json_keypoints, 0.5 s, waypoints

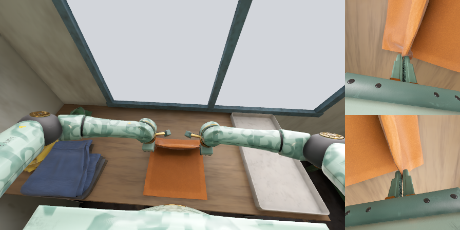R 417 -131 869, 22 0 -97, 97 -1 22, 5. L 422 124 866, 22 0 -97, -97 1 -22, 3. Base. Head 3 50. Camera 111 4 1480, 64 3 -77, 5 -100 0
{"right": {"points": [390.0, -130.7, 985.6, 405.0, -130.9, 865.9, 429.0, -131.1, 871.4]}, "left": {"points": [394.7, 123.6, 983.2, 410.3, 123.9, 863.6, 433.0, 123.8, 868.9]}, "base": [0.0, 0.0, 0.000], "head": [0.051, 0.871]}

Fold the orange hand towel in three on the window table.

{"right": {"points": [334.5, -130.1, 933.8, 367.2, -130.0, 817.9, 385.9, -130.3, 824.9]}, "left": {"points": [338.8, 123.8, 930.8, 372.0, 123.8, 815.1, 390.7, 123.7, 822.1]}, "base": [0.2, 0.0, 0.000]}
